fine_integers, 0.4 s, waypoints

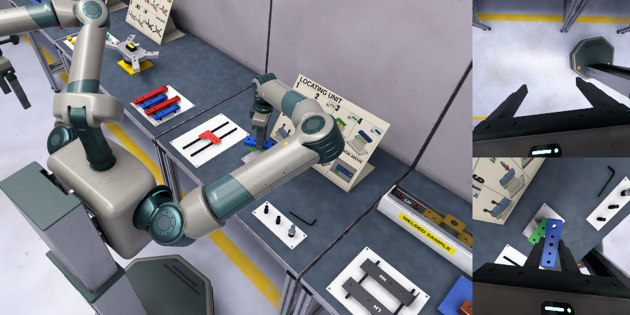R 573 -160 158, 0 0 -100, -93 -36 0, 36. L 78 571 316, 0 0 -100, 0 -100 0, 128. Base. Camera -199 -664 1069, 53 43 -73, 63 -78 0
57256,-15978,15754,25940,-17717,-53,3591,7827,57102,31552,31406,1,-33,12800,0,0,0

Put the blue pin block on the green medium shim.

60863,-16734,12792,20402,-23937,6,2542,7823,57163,31527,31409,2,-17,12800,-3,-20,2
